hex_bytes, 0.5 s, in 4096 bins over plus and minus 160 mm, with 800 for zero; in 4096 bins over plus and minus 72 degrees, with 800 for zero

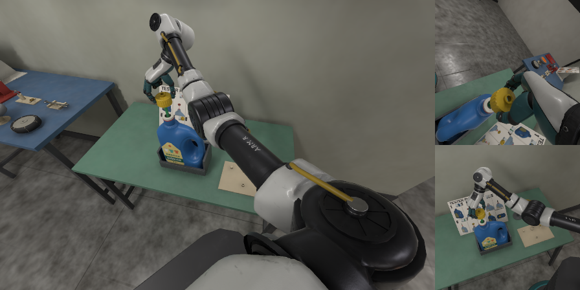R -211 385 569, 0 100 0, -95 0 -32, 53, tips 15 9 124, 24 77 125, 6 77 125, -10 42 56, -22 42 51. Base. Head -36 49. Camera 804, 0 76 65, 100 -1 0

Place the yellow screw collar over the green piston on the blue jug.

80780E89780080080099C7FB7D980780681380180281580E800800800800800800800800800800800
